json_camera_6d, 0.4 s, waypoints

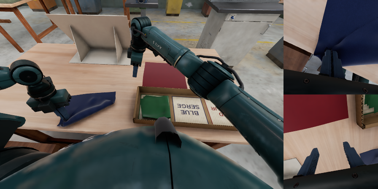R -32 -125 560, -14 60 79, -9 78 -62, 56. L -322 91 449, 4 74 67, 97 -20 16, 2. Base. Head 10 52. Camera 442, 0 -62 -79
{"right": {"position": [-0.032, -0.125, 0.560], "rotation": [0.986, 0.157, 0.057, -0.089, 0.783, -0.616], "gripper": 0.056}, "left": {"position": [-0.322, 0.091, 0.449], "rotation": [-0.247, -0.643, 0.725, 0.968, -0.196, 0.156], "gripper": 0.002}, "base": [0.000, 0.000, 0.000], "head": [0.175, 0.907]}

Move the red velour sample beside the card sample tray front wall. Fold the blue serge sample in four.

{"right": {"position": [-0.032, -0.125, 0.560], "rotation": [0.986, 0.157, 0.057, -0.089, 0.783, -0.616], "gripper": 0.056}, "left": {"position": [-0.323, 0.091, 0.449], "rotation": [-0.247, -0.644, 0.724, 0.968, -0.196, 0.156], "gripper": 0.004}, "base": [0.000, 0.000, 0.000], "head": [0.173, 0.907]}
